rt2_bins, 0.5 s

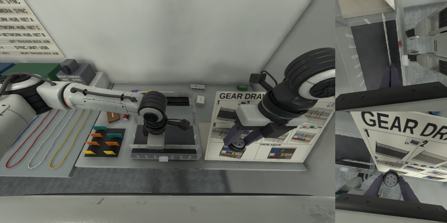R 299 -234 156, 0 0 -100, 0 -100 0, 56. L 324 34 48, 0 0 -100, -100 1 0, 2. Base. Head 0 52. Camera 145 0 517, 62 0 -79, 0 -100 0

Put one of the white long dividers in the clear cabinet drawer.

0 128 128 128 128 128 128 157 128 127 119 128 128 128 255 128 128 128 128 128
